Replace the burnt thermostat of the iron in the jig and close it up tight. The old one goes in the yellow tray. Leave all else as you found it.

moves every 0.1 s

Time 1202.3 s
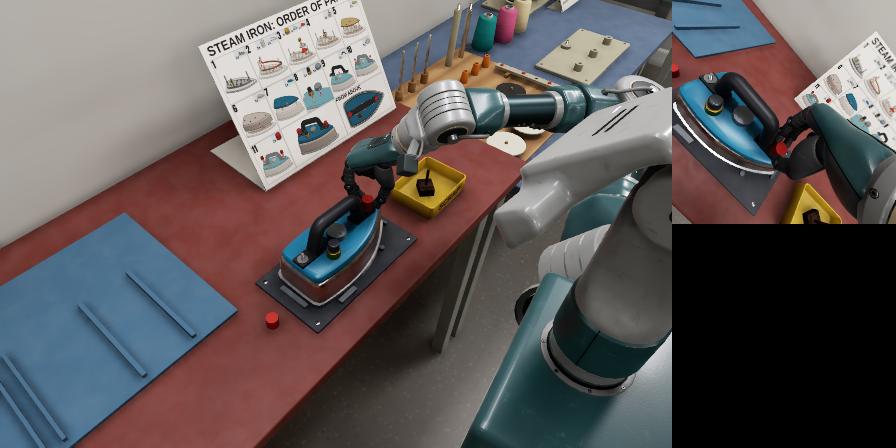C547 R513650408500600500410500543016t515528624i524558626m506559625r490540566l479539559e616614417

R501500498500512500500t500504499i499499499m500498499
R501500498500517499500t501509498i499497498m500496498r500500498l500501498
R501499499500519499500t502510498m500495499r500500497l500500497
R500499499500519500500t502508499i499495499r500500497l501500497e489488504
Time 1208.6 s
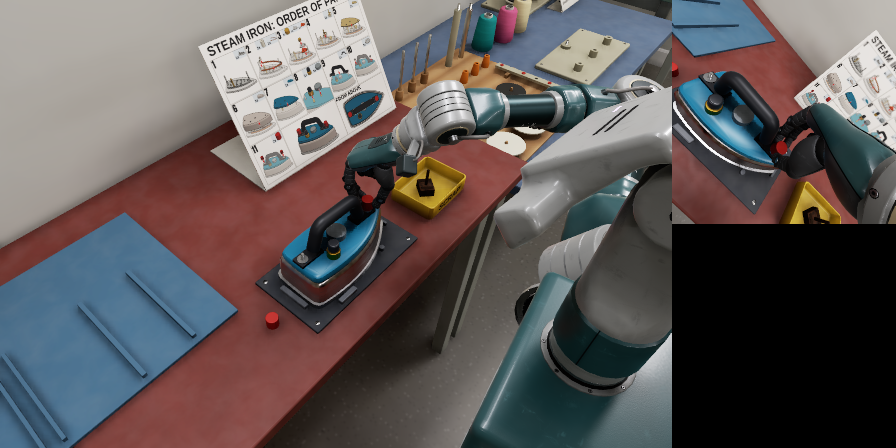C547 R514650408500600500411500545013t515530624i524558625m506559625r490540563l479540556e615614417

R500499499500517500500l501501498
R500499499500519500500m499493497r500500497l500500498
R500499499500519500500l500500498e488489504
R500499499500519500500t502513497r500501497l500500498
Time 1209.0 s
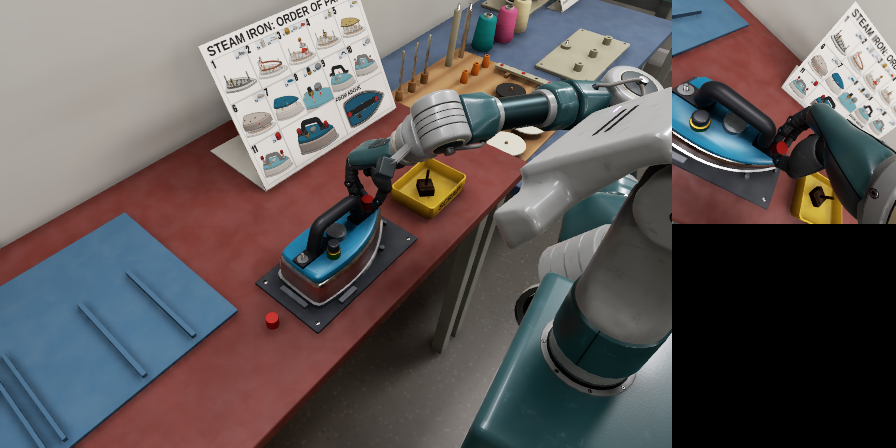C547 R514650408500600499425500567013t514531624i524558625m506559625r490540559l479540554e611610419

R500499498501519500500
R500499498501519500500r500501498l500501498
R500499499500519500500e482485503
R500499499500519500500
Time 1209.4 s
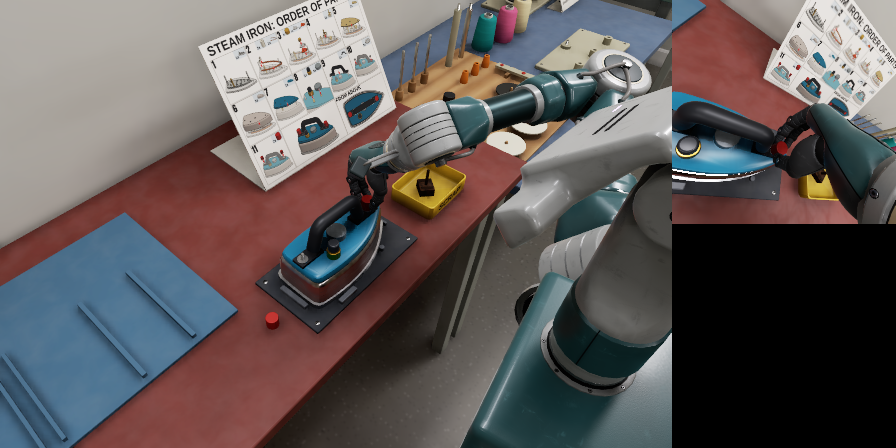C547 R514650408500600500448500585012t513531624i524558625m506558625r490541557l479541551e603604421

R500499499500519499500t504513496r499501499l500501499
R500499499500519499500
R500500499500519500500
R500500499500519500500
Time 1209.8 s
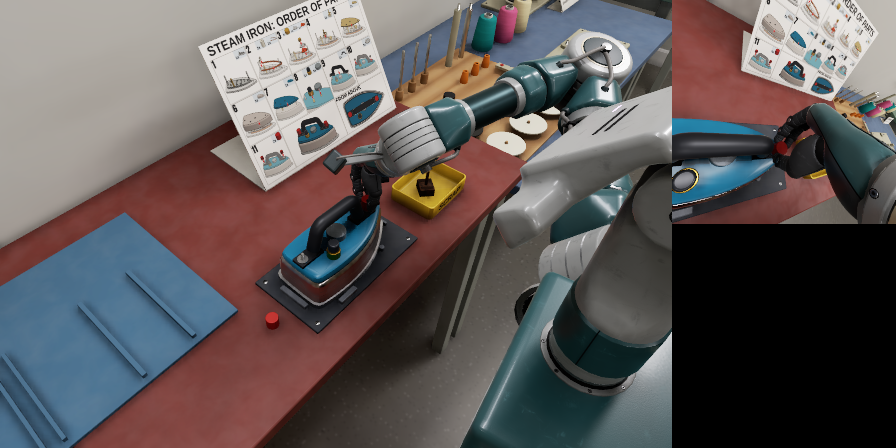C547 R514650408500600500474500597012t514531624i524558625m506558625r490542556l478542551e594599422

R500499499500519500500
R500499499500519500500
R501499499500515500500e487491499
hold
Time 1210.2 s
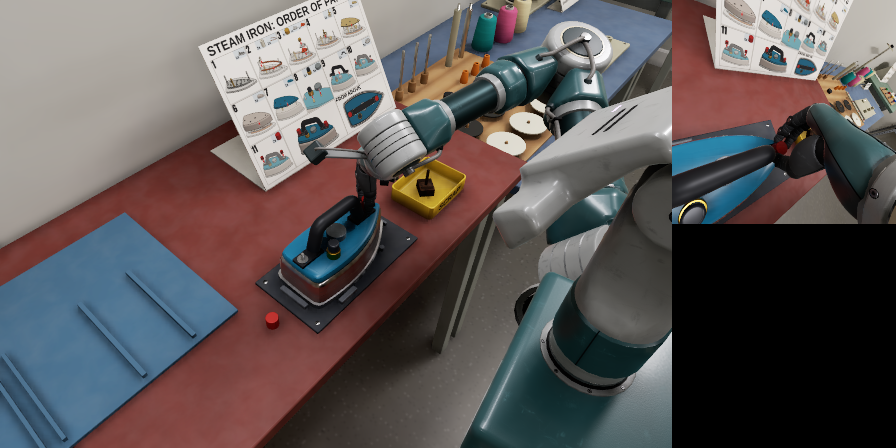C547 R514650408500600500500500600012t514531624i524558625m506558625r490542556l478542551e586595422

R500499499500502499500
hold
Rt504513496i498494498m500495498r500501500
Rt502507498i499497499m500498499
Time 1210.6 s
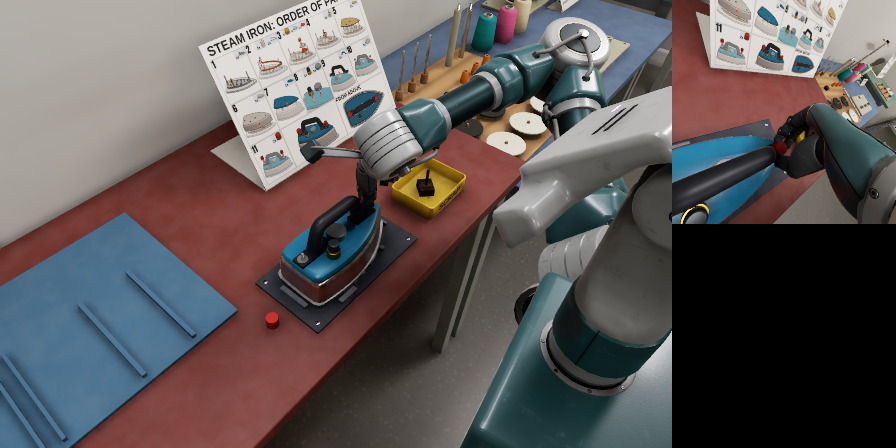C547 R514650408501600499502501600012t514531624i524558625m506558625r490542556l478542551e585594422

Rt499500500i501500500m500499500r500499500
Rt500499500i500501500m500501500r500499500
Rt500499500i500502500m500502500
Rt501499500i500502500m500503500
Rt501498500i500503500m500503500
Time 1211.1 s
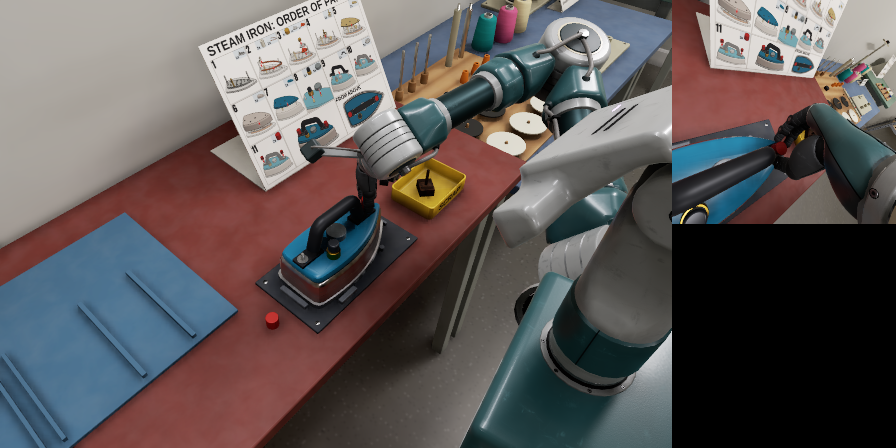C547 R514650408500600500502500600018t514528624i524560625m506561625r490542556l478542551e585594422

Rt501495500i500507500m500507500r500499502l500498503
Rt500496500r500499506l500499503
Rt500499500i499505500r500499505l501498506
Rt500501500m501502500l501499503
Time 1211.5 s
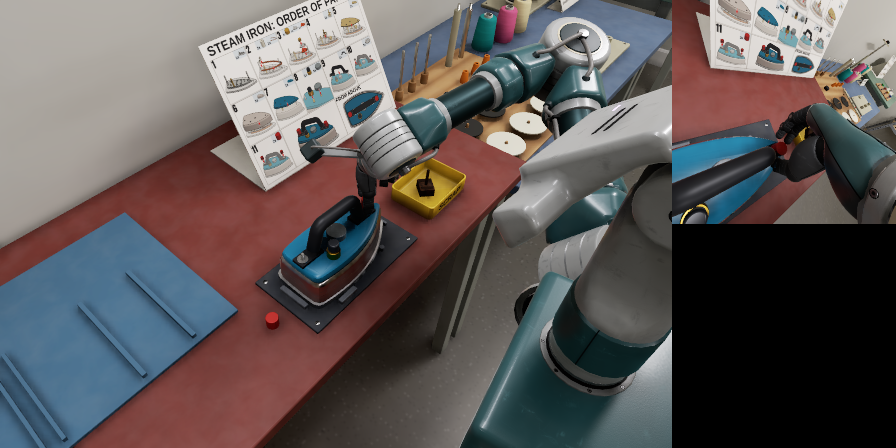C547 R514650408500600500502500600028t515524624i524567625m506567625r490540561l479540555e585594422

R501500498500496500500r500500502l500500502
R500500498500488500500r500500502l500500502
R500500499500483501500r500500502
R500499499501481501500r500500502l500500502
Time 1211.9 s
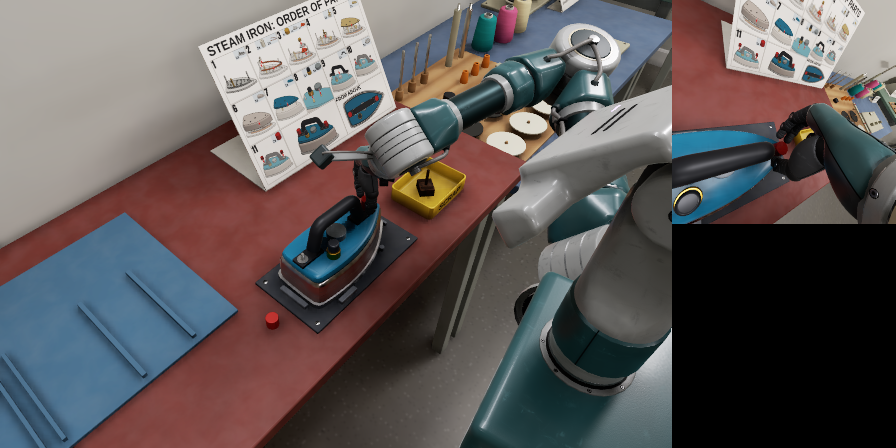C547 R514650408500600500483501599028t515525624i523568625m507568625r490540564l478540558e590596422

R500499499501481500500r500500502
R500500498500481500500r500500502l500500501
R500500498500481500500
R500499499500481501500l501499501
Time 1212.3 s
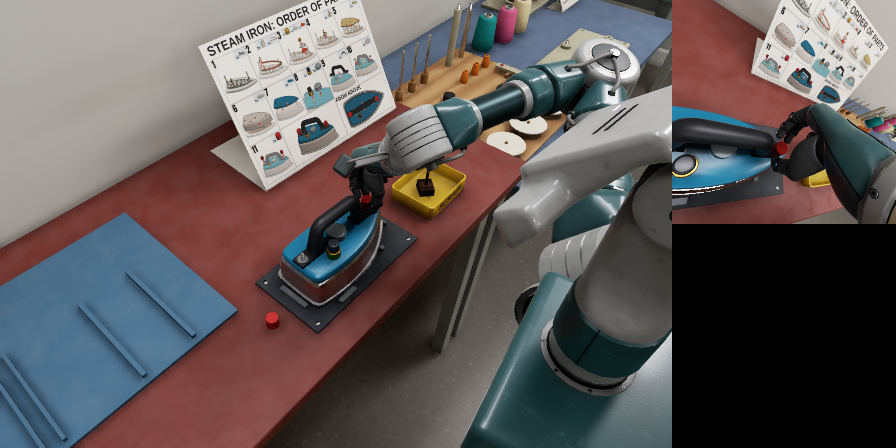C547 R514650408500600500456500590028t515525624i523568625m507568625r490540566l478540559e599601422

R500499499500481501500
R500499499500481500500
R500500498500481500500
R500500498500481500500
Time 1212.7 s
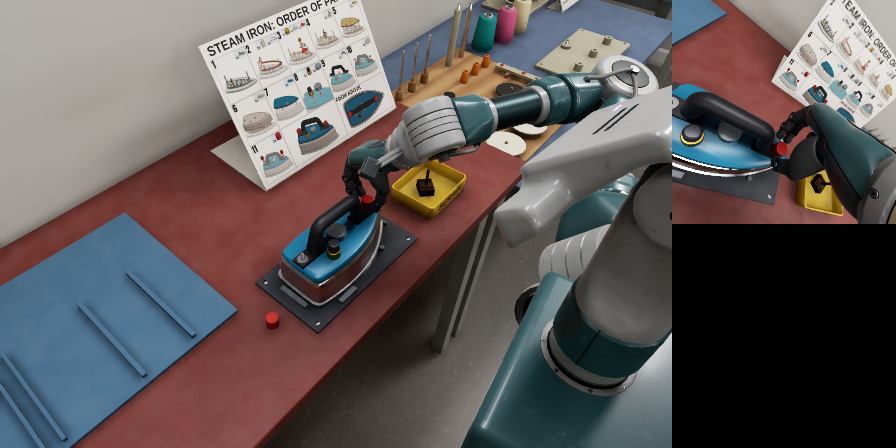C547 R514650408500600500432500573028t515525624i523568625m507568625r490540566l479539560e607607420

R500499498500481500500
R500499499500481501500
R500500499500481501500
R500500499500481500500
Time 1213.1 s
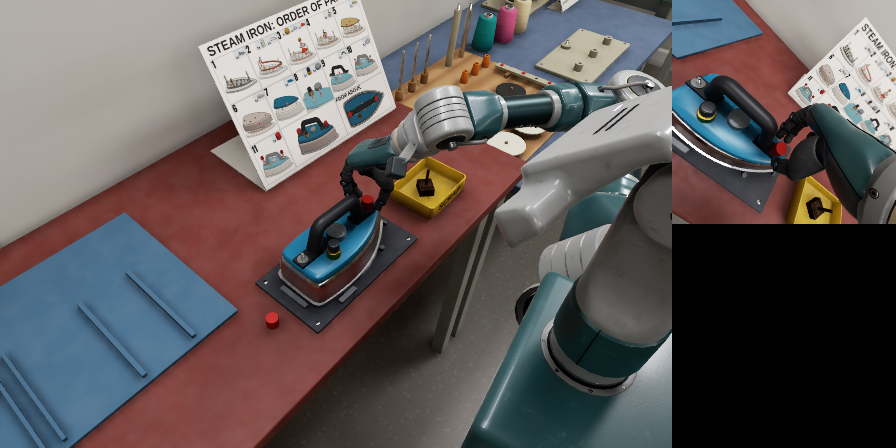C547 R513650408500600500414500551028t515525624i523568625m507568625r490540566l479539560e614612417

R500500498500486500500
R500499499500493500500
R500499499
hold
R500500498
hold
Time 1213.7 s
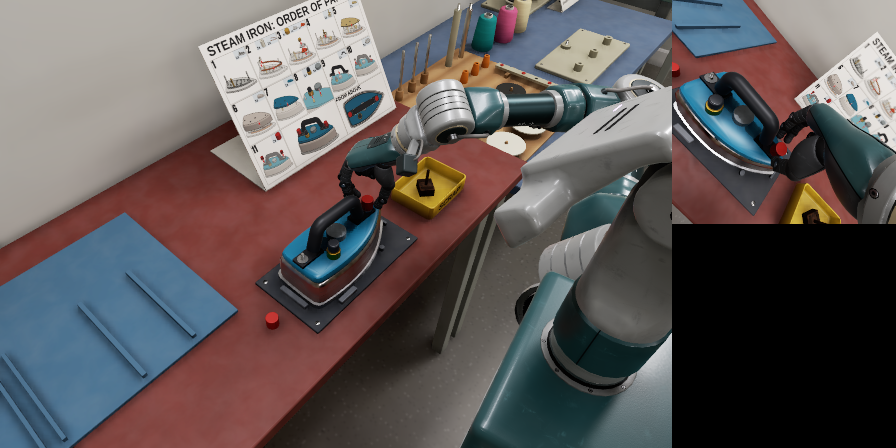C547 R513650408500600500409500542028t515525624i523568625m507568625r490540566l479539560e616614417

hold
R500500498
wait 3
Rt500505500i500496500m500495500
hold
Rt500505500i500496500m500495500
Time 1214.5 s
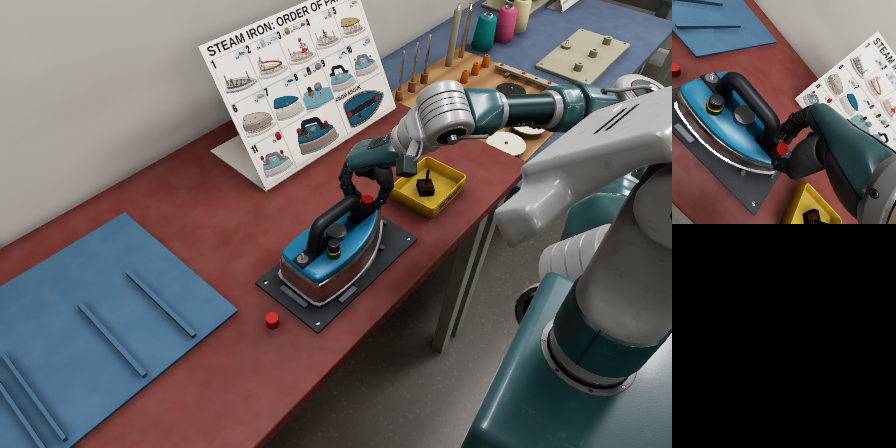C547 R513650408500600500409500542022t515528625i523565625m507564625r490540566l479539560e615614417

Rt501500500i500496500m500495500
R500500499i500496500m500495500
Rt500499499i500496500m500495500
Ri500496500m500495500
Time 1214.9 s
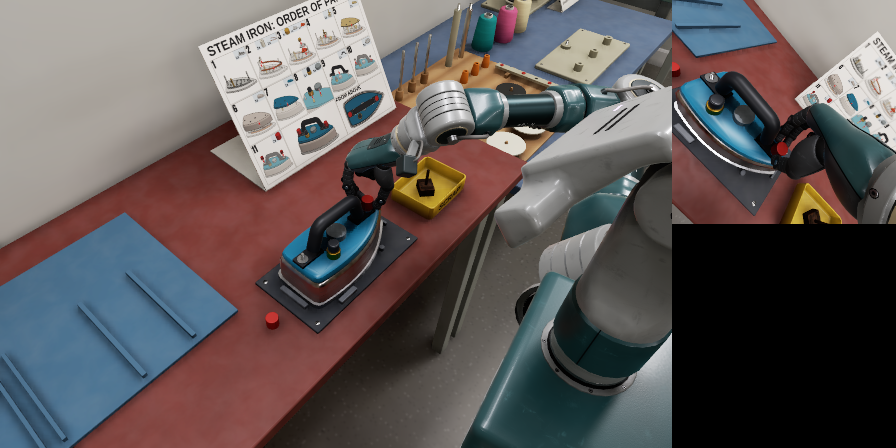C547 R513650408500600500409500542017t515527625i523560625m507559625r490540566l479539560e615614417

Ri500496500m499500500
R501499498500505500500i500495500
R501500499500512500500t500503500i500499500m500497499
R501500499500517500500t501508499i499497498m500494498r500500498l500500498
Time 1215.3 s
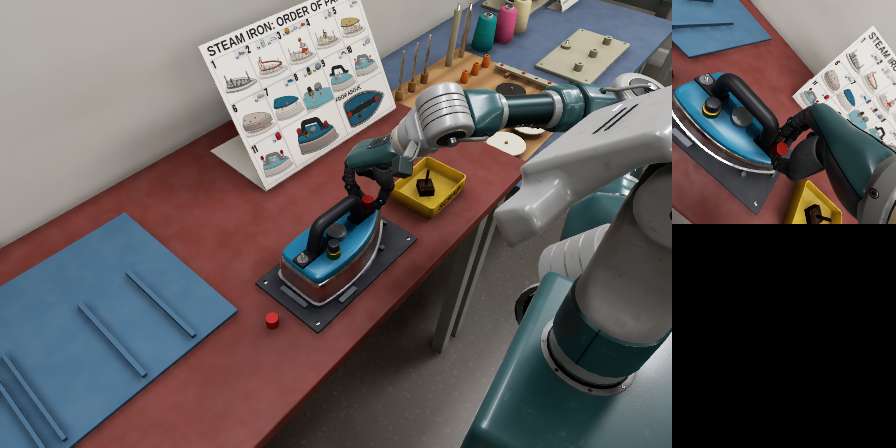C547 R513650408500600500413500549016t515527624i524558626m506558626r490540566l479539560e614613417

R501499499500519500500r500500497
R501499499501519500500t501508498i499496498r500500497l501500497
R500499499501519500500m500494497r500500497e487487504
R500499498500519500500r500500497l501501497
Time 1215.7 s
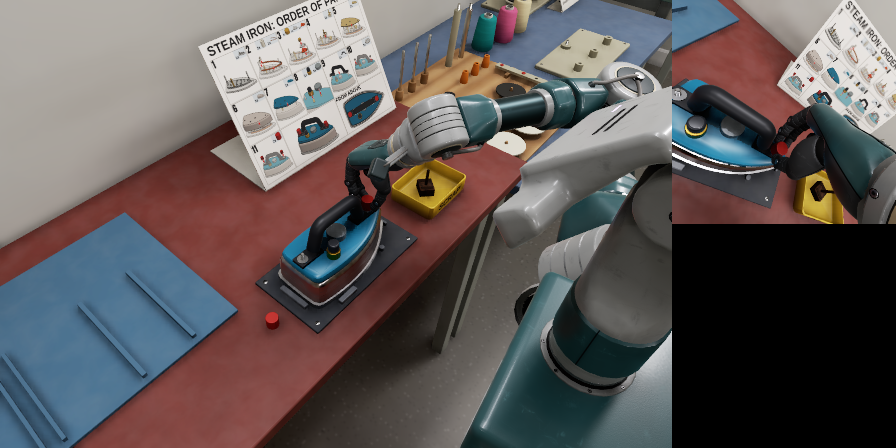C547 R513651408500600500431500572014t515529624i524558625m506557625r490540563l479539557e609609419

R501499498500519500500r500500497
R501499498500519500500m499494498r500500497l500500498
R501499498500519499500r500501497l500500498
R501499498500519499500
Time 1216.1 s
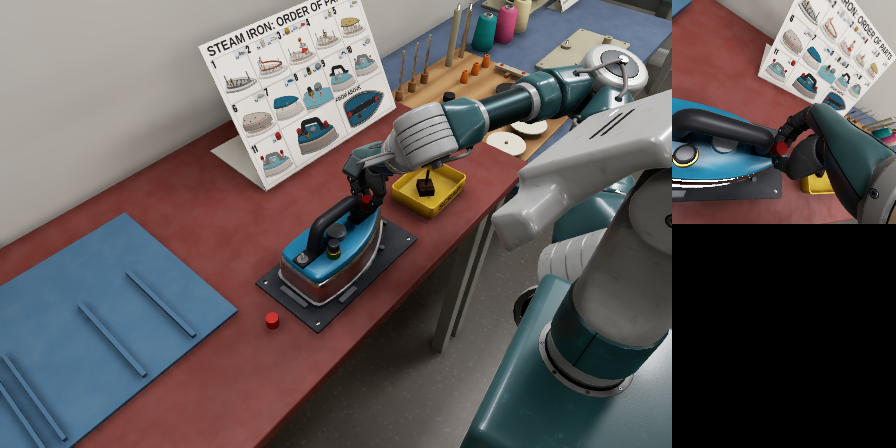C547 R514651408500600500454500589014t515529624i524558625m506557626r490540559l479540554e601603421

R501499498500519500500
R501499498501519500500t501509498m500493497r500501498l500501499
R500499498500519500500t501510498i499495499
R500499498500519500500t500511497i499494498m500492496l500501499
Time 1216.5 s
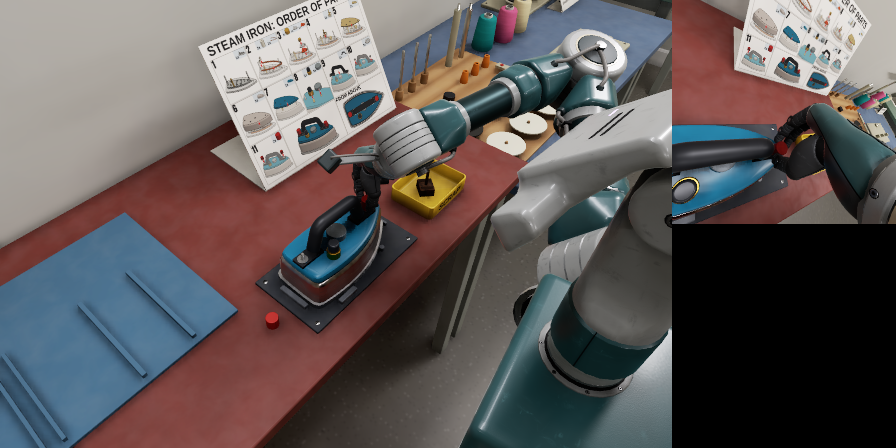C547 R514650408500600500481500598014t515529624i524558625m506557626r490541557l479541552e592598422

R501499498500519499500r499501499l500501499
R501499498500515499500e486491500
Rt500509498i499495499m499493497r500501499
Rt501510497i499495498
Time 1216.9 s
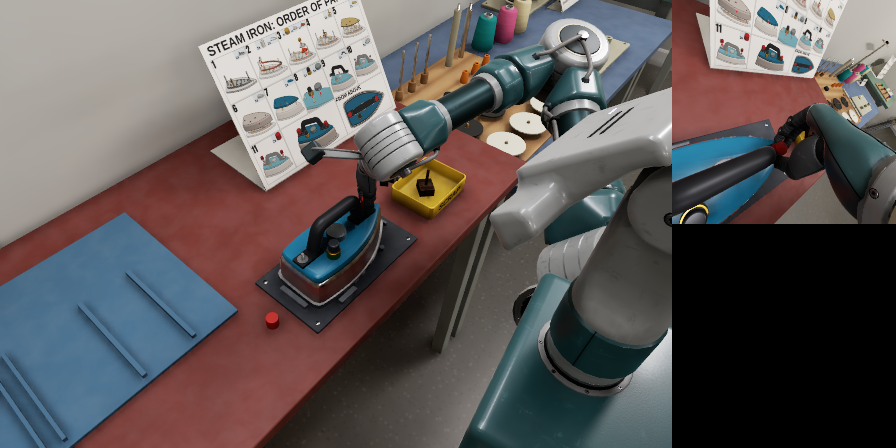C547 R514650408500600500502500600013t515529624i524558625m506557626r490542556l478542551e586594422

Rt501511497i499494498m499492496
hold
Rt500505499i499497499m500496498
Rt500499500i499500500m501500500
Ri500501500m500501500
Rt500498500i500501500m500501500
Rt500498500i500502500m500502500
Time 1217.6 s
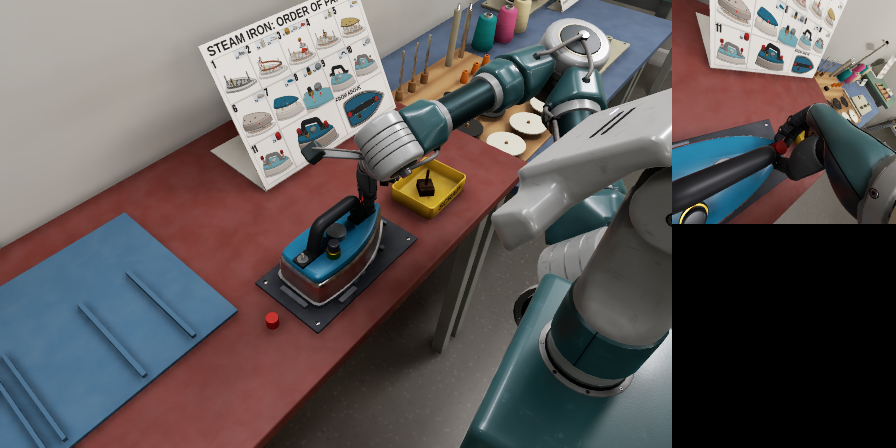C547 R514650408500600500502500600017t515528624i524560626m506559626r490543556l478542551e586594422

Rt500497500i500503500m500503500
Rt500496500i500508499m500509499r500500503l500500502
Rt500498500i500506500r500499503l500499503
Rt500501500m500505500r500498507l501498506
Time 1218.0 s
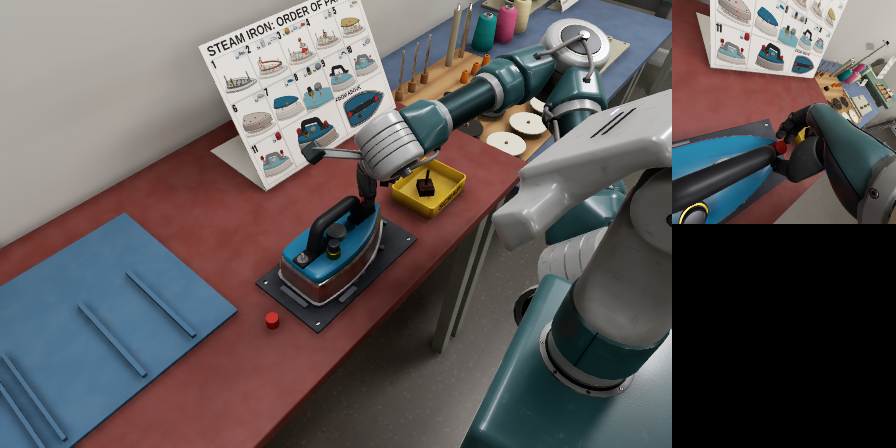C547 R514650408500600500501500600028t515524624i524567625m506568625r490542559l478541553e586594422

Rm500501500r500499504
R500499499500496500500l500500503
R499500499500488500500r500500502l500500502
R499500498500483500500
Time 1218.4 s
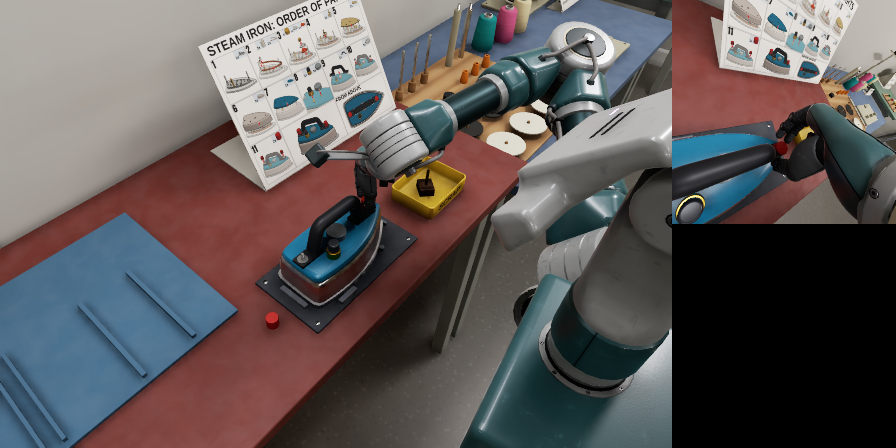C547 R514651408501600500490500599027t515526624i524568626m506568625r490541563l479540558e588596422

R500499498500481501500r500500502
R500499498500481501500r500500502l500500501
R500500499500481500500
R500500499501481500500
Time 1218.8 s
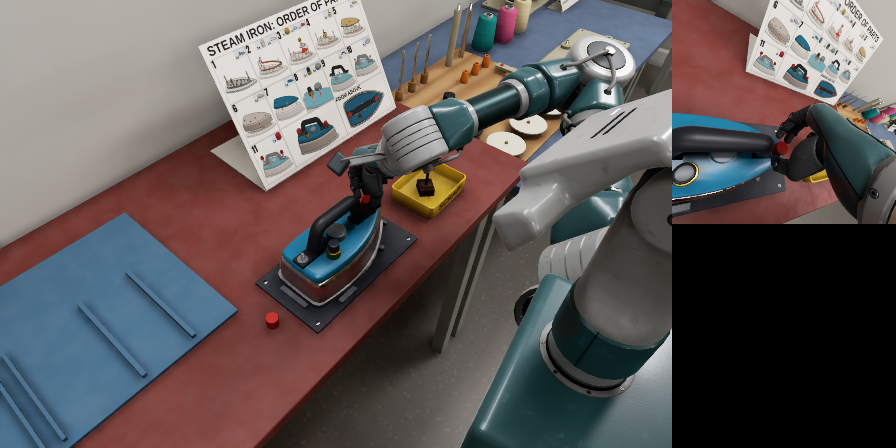C547 R514650408500600500462500592027t515526624i524568626m506568625r490541565l479540559e597601422

R500500498500481500500
R500499498500481500500
R500499499500481501500
R500500499500481501500
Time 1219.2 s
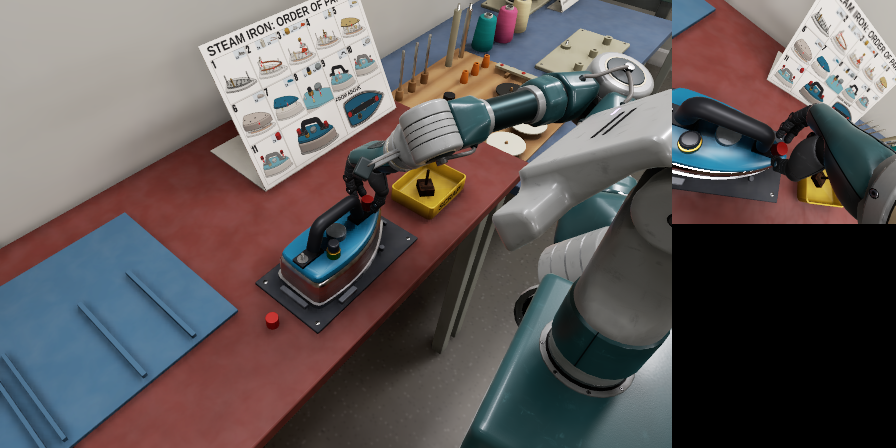C547 R513650408500600500437500578027t515526624i524568626m506568625r490541565l479540559e605606420

R500500499500481500500
R500500499500482500500
R500499499500482500500
R501499499500481500500
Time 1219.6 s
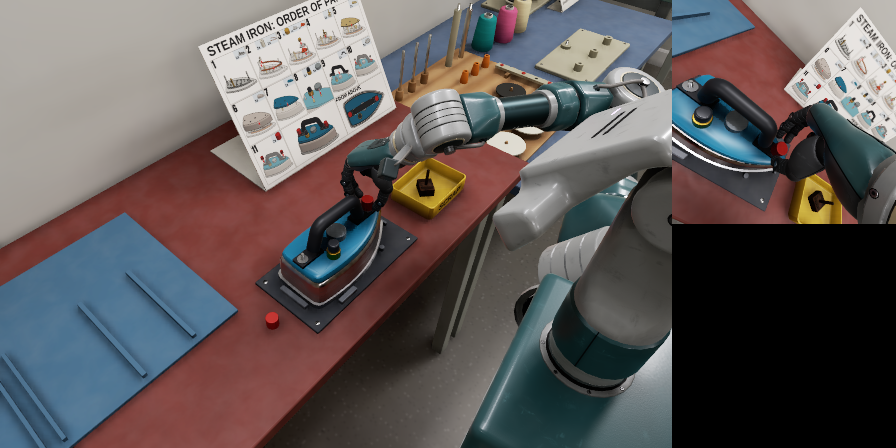C547 R513650408501600500418500557027t515526624i524568626m506568625r490541565l479540559e612611418

R500499499500481501500
R500500498500485501500
hold
hold
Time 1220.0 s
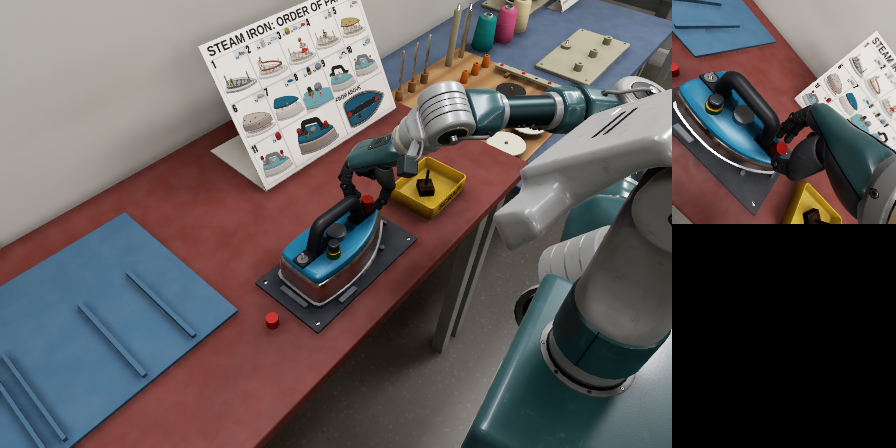C547 R513651408500600500409500542027t515526624i524568626m506568625r490541565l479540559e616614417

R500499499500500500500
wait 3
Rt500502500i500496500m500497500
Rt500504500i500494500m500495500
Ri500494500m500495500
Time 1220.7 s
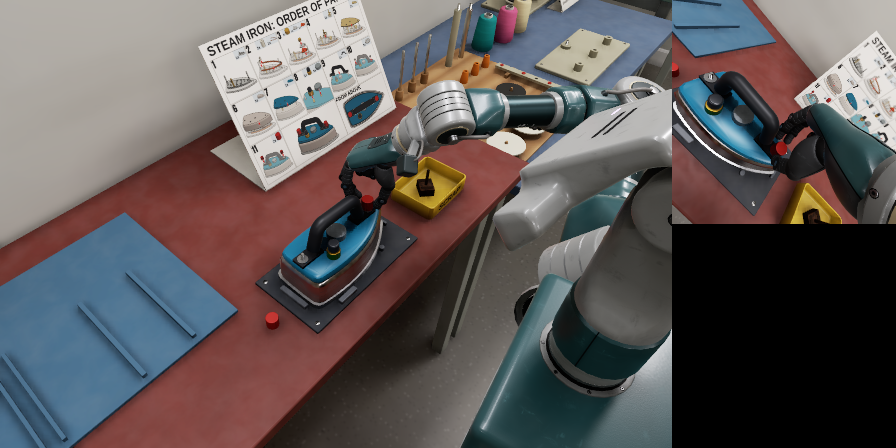C547 R513650408500600500409500542022t515528624i524564626m506565625r490541565l479540559e616614417

Rt500504500i500494500m500495500
Rt500499500i500494500m500495500
Rt500498500i500494500m500495500
R500500499500501500500i499498499m500495500
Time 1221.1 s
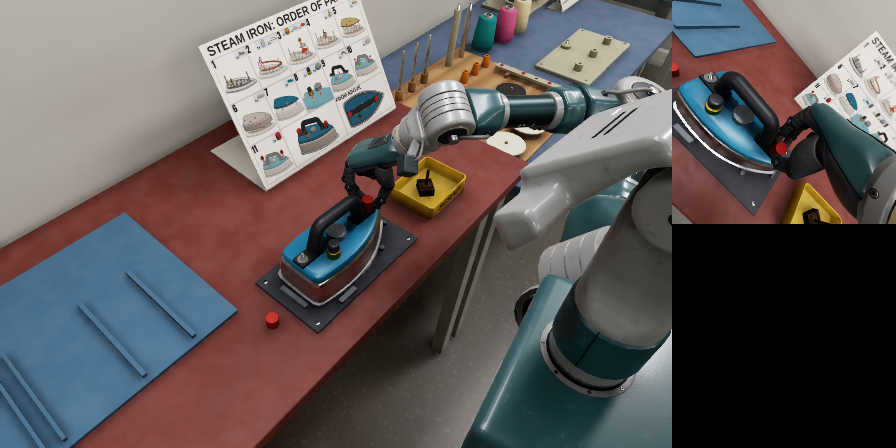C547 R513650408500600500409500542016t515528624i525558626m506559625r490541565l479540559e616614416

R500500498500508500500m500495500
R501499498500515500500t500501500i499498499m500499500
R501499498500518500500t500506499i499495499m500498498e491490503
R501499498500519500500t501511498i499493498m500496497r500500497l500500498
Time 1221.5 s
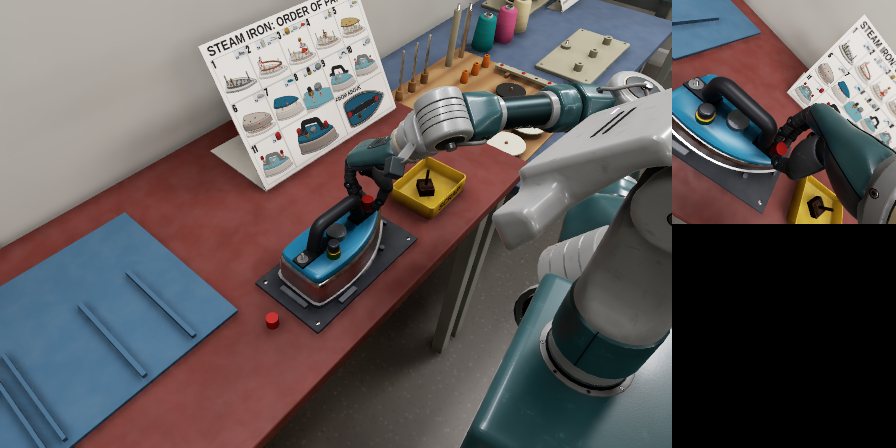C547 R513650408500600500419500558015t515528624i524558626m506558626r490541565l479540559e613612418

R501499499500520500500t501512497i499492498m499494497l501500497
R501499499500519499500t502509498i499493498r500500497
R500499499501519499500t501507498m500495498r500500497l501501498
R501499499501519500500l500500498
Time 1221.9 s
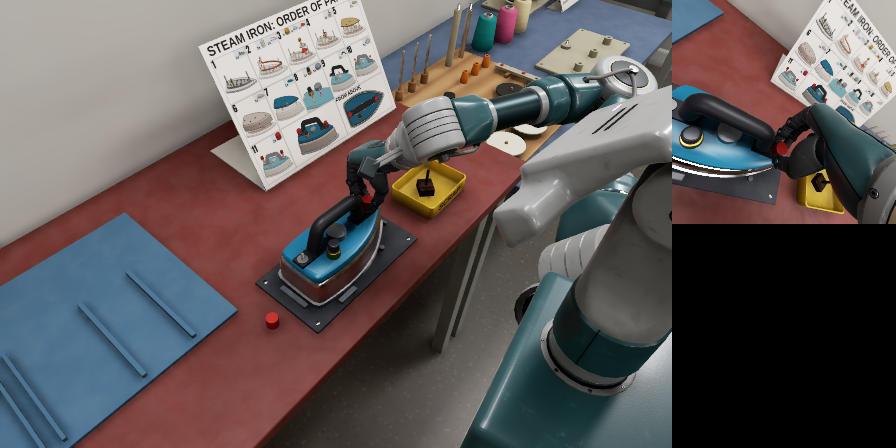C547 R513650408500600500439500579013t515529624i524556626m506557625r490541562l479540556e606607420

R501499499500519500500t501508498r500500497l500500498e483486503
R501499498500519500500
R501499498500519499500r500501497l500501498
R501499498500519499500
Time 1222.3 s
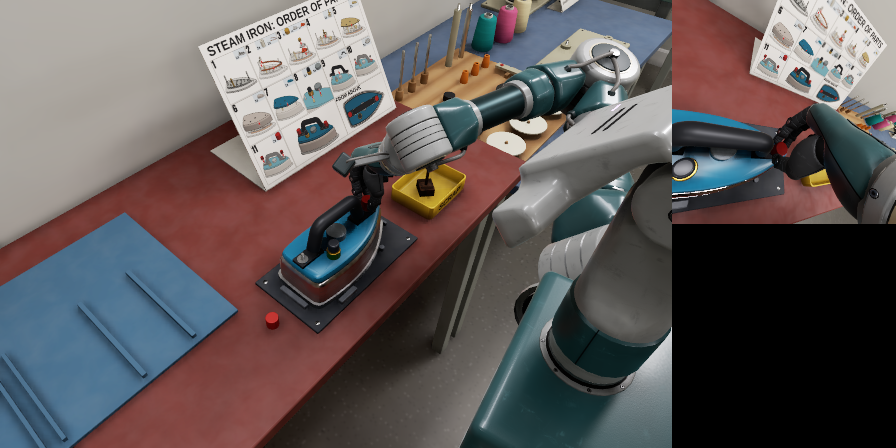C547 R514650408500600500464500593013t515529624i525556626m507557625r490541559l479540554e598601422

R501499498500519500500t502510498i498493498m499495498r499501498l500501498
R501499498500519500500t502511497i498492497r499501498l500501498
R501499498500519500500t502509498i498493498e481488500
R500499498500518499500t501508498i498493497r500501499
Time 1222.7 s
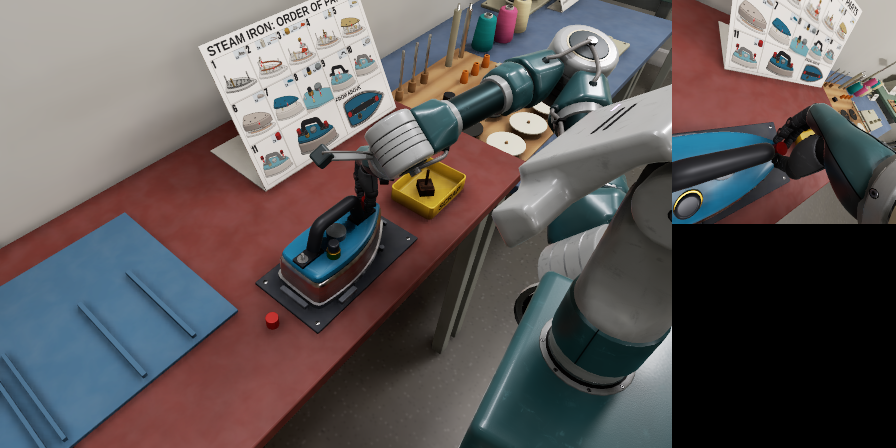C547 R514650408499600500492500600012t515530624i525556626m506557625r490542556l478542551e589596422

R500499498500511499500t501509498i498492497
Rt501508498m500496498
R501499498t502510497
Rt502511497m500495498
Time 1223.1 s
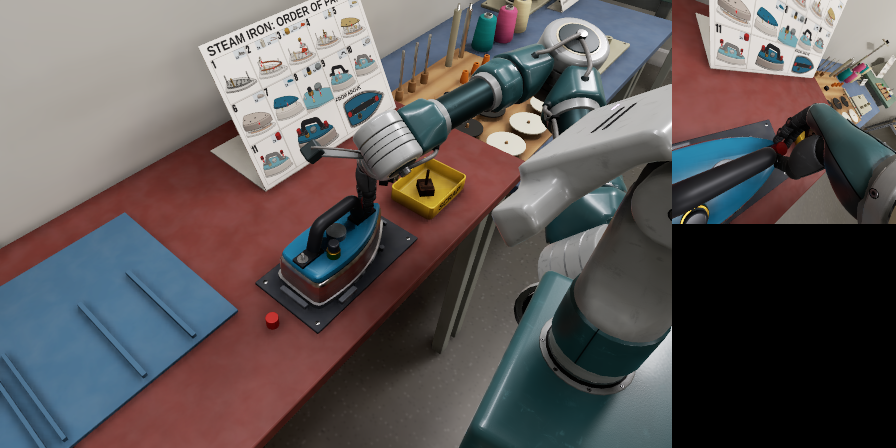C547 R514650408500600500502500600012t515530624i525556626m506557625r490543556l478542551e585594422

Rt501509498i498493498m500496498
Rt500503499i499498499m500499499
Rt500499500i500501500m500501500
Rt500498500m500501500
Rt500498500i500501500m500502500
Rt500497500i500502500m500502500
Rt500495500i500507499m500507500r500499501l500499501
